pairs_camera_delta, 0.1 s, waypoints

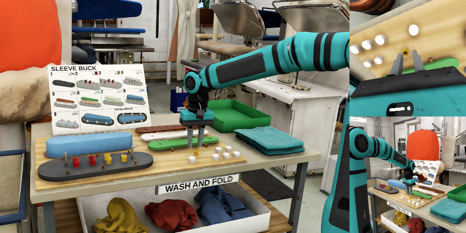R 72 96 1203, -4 96 28, -96 4 -28, 26. Base. Camera 490, 4 -96 -29

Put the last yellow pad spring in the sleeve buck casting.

position x=+6 y=+5 z=+6 rotation rx=+0.3 ry=+0.0 rz=-0.3 grip=-1 | base forward=+1 left=+0 turn_left=-0.1
